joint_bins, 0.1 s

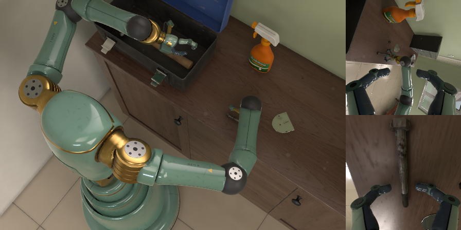R joints 66 64 -74 90 77 -79 19, 407 -323 2, 0 0 -100, 99 10 0, 32, tips 0 -22 85, 0 21 85. L joints 103 26 -78 111 -104 53 32, 406 -104 288, 39 -72 -58, 27 -51 82, 35, tips 0 23 85, 0 -23 85. Torso joints 329. Camera -65 -473 1337, 25 26 -93, 60 -80 -6

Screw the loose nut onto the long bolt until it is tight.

128 128 128 127 128 129 128 98 128 128 128 128 128 128 128 128 128 128 128 128 128 107 128 128 128 128 128 128 128
